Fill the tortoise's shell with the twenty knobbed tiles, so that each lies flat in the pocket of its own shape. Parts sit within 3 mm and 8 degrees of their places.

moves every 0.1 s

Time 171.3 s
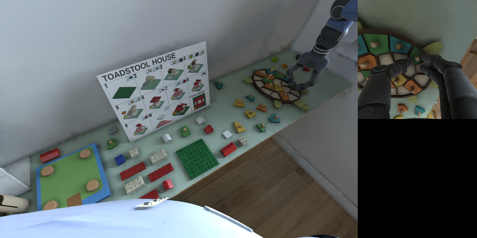C555 R654644404506600499569495428020t500476677i515520678m485517677e666519303

Rt500503500
hold
Rm500501500
hold
hold
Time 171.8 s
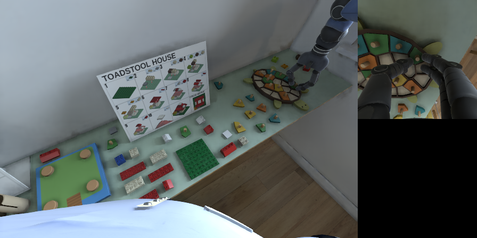C555 R654644404506600499569495428018t500479677i515520678m485519678e666519303

R499493499
R499488499
R498482499
R496479497500498500500
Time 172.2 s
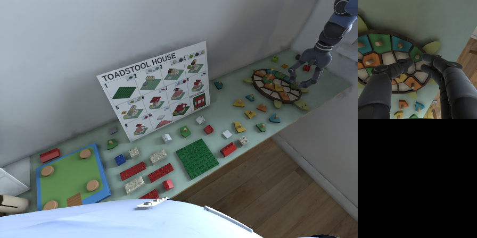C555 R653639404506600499570495428018t500479677i515520678m485519678e666517302

R487477492500495500500
R479477486500493501500
R470485480499490501500
R466494477499488501500
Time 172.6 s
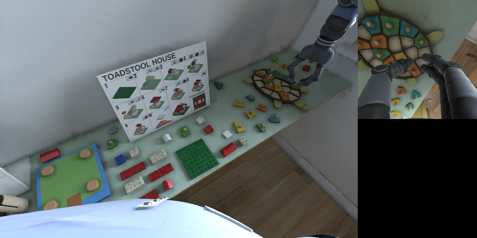C555 R644632397505600500578496438018t500479677i515520678m485519678e667512298

R463499476499487501500
R463500476499486502500e503496493
R462499475499486502500
R462499474499486502500
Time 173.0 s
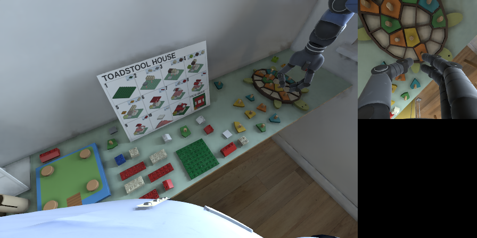C555 R628632387504600500589497455018t500479677i515520678m485519678e668509294

R463499474499486502500
R463499476499486502500
R463500476499486502500
R464501476499487502500e499498501
